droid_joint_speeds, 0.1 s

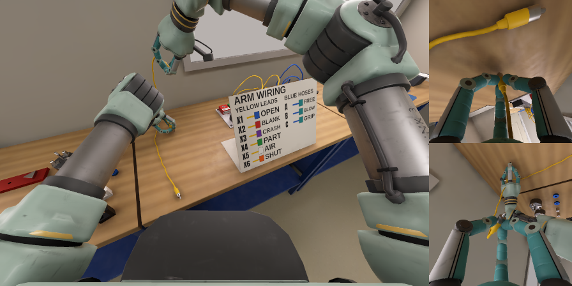R joints 115 3 -85 68 -103 78 85, 594 150 348, 39 51 -77, -79 61 0, 6, tips 0 -15 146, 6 7 142, -5 7 142. L joints 100 -10 126 60 65 91 -56, 671 223 31, 22 -45 -87, 92 39 3, 7, tips 0 13 143, 9 -5 143, -10 -6 143. Torso joints 321. Base. Head 0 46. Camera 108 1 507, 69 0 -72, 0 -100 0

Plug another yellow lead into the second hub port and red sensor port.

[0.00, 0.00, 0.00, 0.00, 0.00, 0.00, 0.00, 0.95, 0.000, 0.000, 0.000, 0.000, 0.000, 0.000, 0.000, 0.000, 0.000, 0.00, 0.00, 0.00, 0.00, 0.00, 0.00, 0.00, 0.87, 0.000, 0.000, 0.000, 0.000, 0.000, 0.000, 0.000, 0.000, 0.000, 0.000, 0.000, 0.000, 0.00, 0.00, 0.00]
